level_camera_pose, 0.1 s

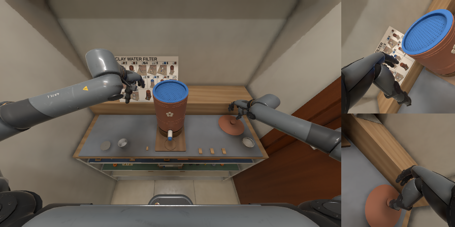R 410 561 471, 5 100 2, -21 -1 98, 56, tips 17 11 124, 27 83 125, 6 83 124, -13 41 66. L -170 347 422, -18 98 12, -37 5 -93, 96, tips 17 13 122, 29 -106 123, 6 -107 124, -18 -106 121. Base. Head 0 50. Camera 727, 0 77 64, 100 0 0
R603640368505600502479499598056t500500500i500500500m500500500r500500500 L458587356482598512463505407096t500500500i500500500m500500500r500500500 B500500500 E500500

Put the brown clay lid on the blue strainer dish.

R605643368504600503480498598056 L447592355473595514469505405096 E501500
